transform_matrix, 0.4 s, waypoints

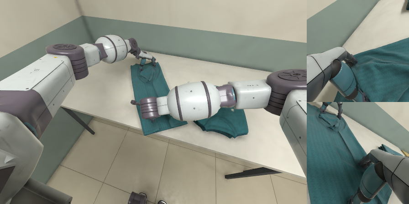R 554 98 822, 2 0 -100, 95 -30 2, 117, tips 22 -8 152, 30 129 154, 6 130 154. L 959 314 822, 2 -2 -100, -78 63 -2, 118, tips 22 9 152, 30 -129 154, 6 -130 154. Base. Head 17 53. Camera 182 22 1441, 57 18 -80, 30 -96 0
right matrix: 0.301 0.953 0.017 0.554 0.954 -0.301 -0.004 0.098 0.001 0.018 -1.000 0.822; gripper: 0.117; thumb: 0.022 -0.008 0.152; index: 0.030 0.129 0.154; middle: 0.006 0.130 0.154
left matrix: -0.631 -0.776 0.015 0.959 -0.776 0.630 -0.015 0.314 0.002 -0.021 -1.000 0.822; gripper: 0.118; thumb: 0.022 0.009 0.152; index: 0.030 -0.129 0.154; middle: 0.006 -0.130 0.154
base: 0.000 0.000 0.000
head: 0.301 0.929

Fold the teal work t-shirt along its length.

right matrix: 0.393 0.920 0.018 0.542 0.920 -0.393 -0.009 0.097 -0.001 0.020 -1.000 0.821; gripper: 0.116; thumb: 0.022 -0.009 0.152; middle: 0.005 0.128 0.154
left matrix: -0.704 -0.710 0.012 0.966 -0.711 0.704 -0.015 0.273 0.002 -0.019 -1.000 0.821; gripper: 0.116; thumb: 0.023 0.008 0.152
